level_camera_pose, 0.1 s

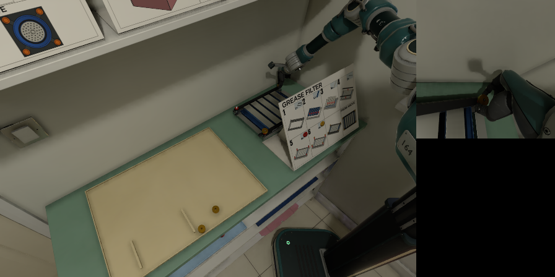R 343 746 1011, 0 100 0, 2 0 100, 11, tips 20 27 125, 16 61 125, 7 45 63, -10 43 56, -22 41 51. Base. Camera 1649, -5 76 65, 100 7 0
R586687503500600500502500600011t500500500i500500500m500500500r500500500l500500500 B500500500

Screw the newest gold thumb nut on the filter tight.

R585687503500600500502500600000t503523493i502486495l501499501
